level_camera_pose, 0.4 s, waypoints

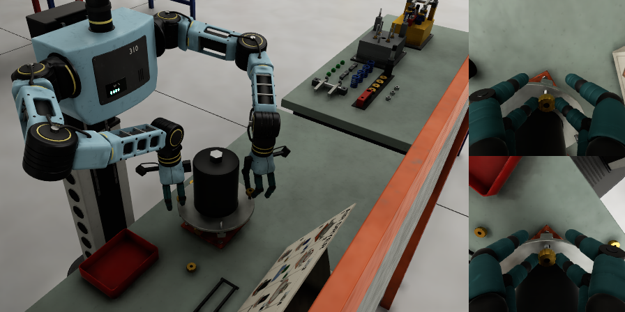R -139 833 890, 5 100 1, -18 0 98, 46, tips 18 -31 131, 19 31 131, -19 18 131, -19 -18 131. L 93 833 937, -4 100 -2, 43 0 -90, 46, tips 19 31 131, 19 -31 131, -19 -18 132, -19 17 131. Base. Camera 953, 2 61 79, 100 -3 0
R465708473505600501482500598046t500500500i500500500m500500500r500500500 L523708484496600498543500410046t500500500i500500500m500500500r500500500 B500500500

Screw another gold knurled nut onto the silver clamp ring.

R465709473505600501482500598046t500499500i500500499m500478491r500522490 L523709484496600498543500410045m500522491r500478490
